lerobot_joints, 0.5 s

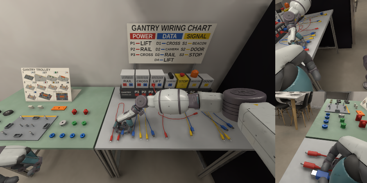R joints 100 30 -103 97 120 -45 -27, 545 95 0, -46 6 -89, 12 99 0, 1, tips 23 45 132, 27 78 134, 9 56 79. L joints 88 115 -86 134 127 -55 -55, 295 413 143, -22 -13 -97, -50 86 0, 11, tips 24 -36 133, 26 -81 135, 8 -54 93. Torso joints 480. Base. Head 0 37. Camera 202 0 607, 80 0 -60, 0 -100 0
{"right_j1.pos": 100.1, "right_j2.pos": 29.6, "right_j3.pos": -103.4, "right_j4.pos": 96.7, "right_j5.pos": 119.6, "right_j6.pos": -45.3, "right_j7.pos": -26.9, "right_grip.pos": 1, "right_thumb_x.pos": 23.5, "right_thumb_y.pos": 45.4, "right_thumb_z.pos": 132.3, "right_index_x.pos": 27.1, "right_index_y.pos": 77.8, "right_index_z.pos": 134.5, "right_middle_x.pos": 8.7, "right_middle_y.pos": 55.6, "right_middle_z.pos": 78.8, "left_j1.pos": 88.1, "left_j2.pos": 115.3, "left_j3.pos": -85.8, "left_j4.pos": 133.9, "left_j5.pos": 126.5, "left_j6.pos": -54.6, "left_j7.pos": -55.4, "left_grip.pos": 10, "left_thumb_x.pos": 24.2, "left_thumb_y.pos": -35.7, "left_thumb_z.pos": 133.3, "left_index_x.pos": 26.1, "left_index_y.pos": -80.9, "left_index_z.pos": 135.1, "left_middle_x.pos": 8.5, "left_middle_y.pos": -54.2, "left_middle_z.pos": 93.4, "t1.pos": 479.7, "forward.pos": 0.0, "left.pos": 0.0, "turn_left.pos": 0.0, "pan.pos": 0.0, "tilt.pos": 37.1}

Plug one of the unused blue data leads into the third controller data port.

{"right_j1.pos": 100.0, "right_j2.pos": 29.5, "right_j3.pos": -103.5, "right_j4.pos": 96.4, "right_j5.pos": 119.5, "right_j6.pos": -45.4, "right_j7.pos": -27.1, "right_grip.pos": 5, "right_thumb_x.pos": 22.8, "right_thumb_y.pos": 40.4, "right_thumb_z.pos": 131.9, "right_index_x.pos": 26.1, "right_index_y.pos": 82.0, "right_index_z.pos": 134.3, "right_middle_x.pos": 8.7, "right_middle_y.pos": 54.6, "right_middle_z.pos": 79.8, "left_j1.pos": 88.1, "left_j2.pos": 115.3, "left_j3.pos": -85.8, "left_j4.pos": 133.9, "left_j5.pos": 126.5, "left_j6.pos": -54.6, "left_j7.pos": -55.3, "left_grip.pos": 10, "left_thumb_x.pos": 24.1, "left_thumb_y.pos": -35.8, "left_thumb_z.pos": 133.3, "left_index_x.pos": 25.7, "left_index_y.pos": -80.4, "left_index_z.pos": 135.3, "left_middle_x.pos": 8.4, "left_middle_y.pos": -54.3, "left_middle_z.pos": 93.8, "t1.pos": 479.5, "forward.pos": 0.0, "left.pos": 0.0, "turn_left.pos": 0.0, "pan.pos": -0.2, "tilt.pos": 37.1}
